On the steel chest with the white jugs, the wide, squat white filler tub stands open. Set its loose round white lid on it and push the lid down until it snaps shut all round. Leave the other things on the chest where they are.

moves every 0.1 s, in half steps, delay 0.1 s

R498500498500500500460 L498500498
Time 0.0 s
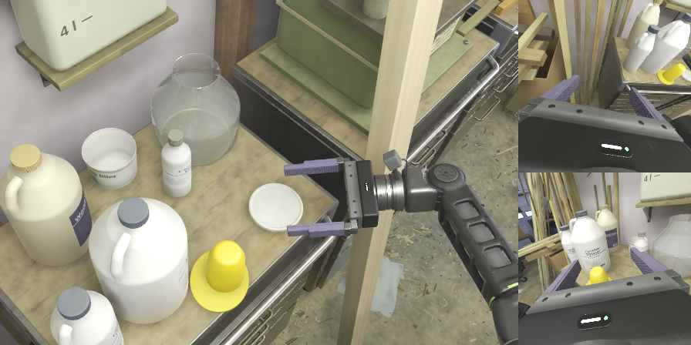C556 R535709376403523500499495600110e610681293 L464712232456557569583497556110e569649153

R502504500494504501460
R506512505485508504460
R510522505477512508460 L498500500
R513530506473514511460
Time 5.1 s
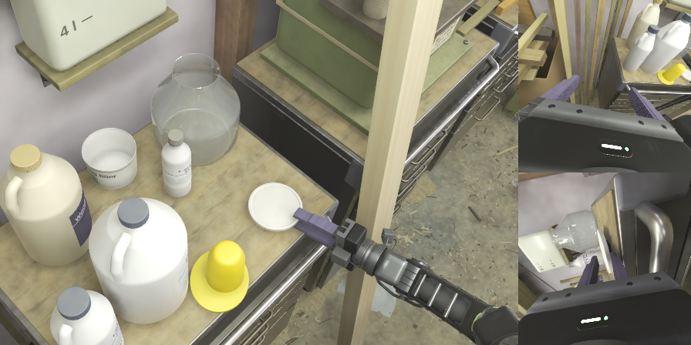C556 R549761397420517557514599490026e614691298 L464711232456557569583497556110e569649153

hold
hold
hold
hold
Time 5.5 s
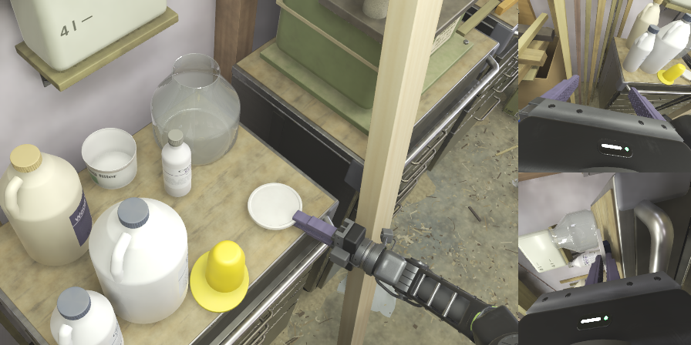C556 R548761397420517557514599490009e614691298 L464711232456557569583497556110e569649153

R498492498
R498482498
R494466495
R491450493
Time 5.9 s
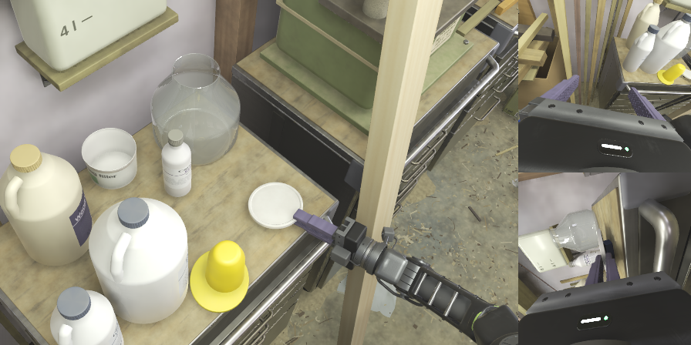C556 R548758397420517557514599490009e614689297 L464711232456557569583497556110e569649153

R485432490e481448476
R477416489500498498500e473438471
R469410489498498498500e465434472
R461412490
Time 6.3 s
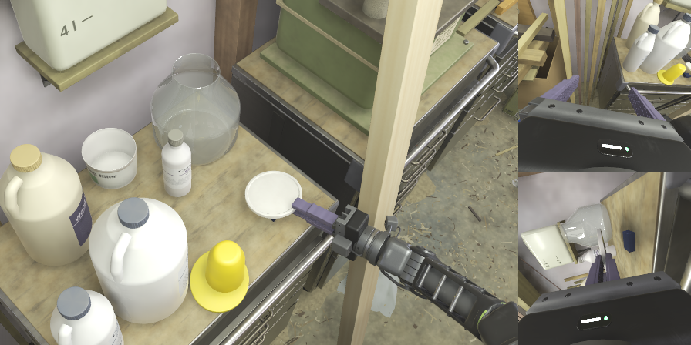C556 R544740394420519557516598489008e607674291 L464711232455557569583497556110e569649153

R453416493500498500500
R446418494500496500500
R438424495500496498500
R434430499500496498500
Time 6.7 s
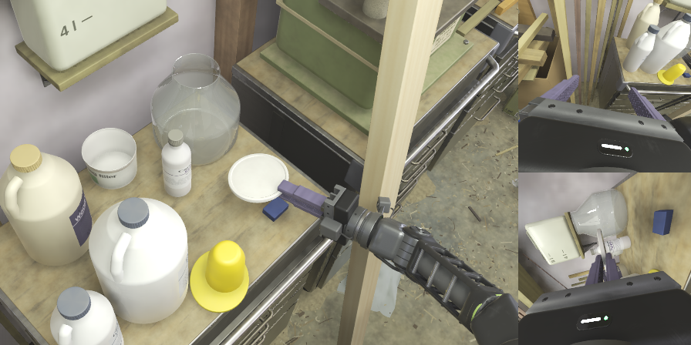C556 R532723393419521555518598488008e597662286 L464711232455557569583497556110e569649153

R427436502500496500500e475476491
R423440506500496502500e482486500
R419448509e485490510
R414456513502496502500e489494523
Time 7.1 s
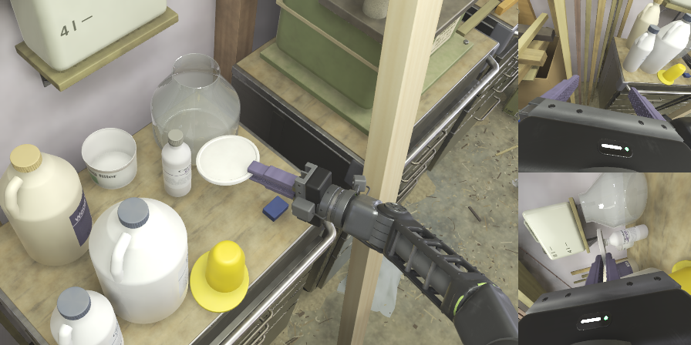C556 R518711394418522553518598488008e592658285 L464712232456557569583497556110e569649153

R412466516e496500536
R411474522504498504500e503508551
R410482528505498507500
R412492535507498509500
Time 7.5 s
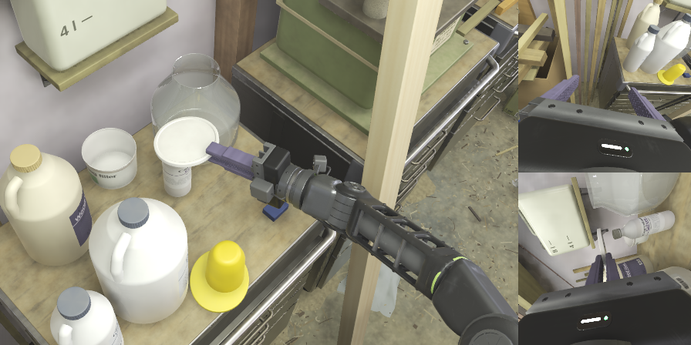C556 R498704399416519551516598490008e591657293 L464711232456557569583497556110e569649153

R421502538507500511500
R434508537507500511500
R448512531505500509500
R463512522503500506500
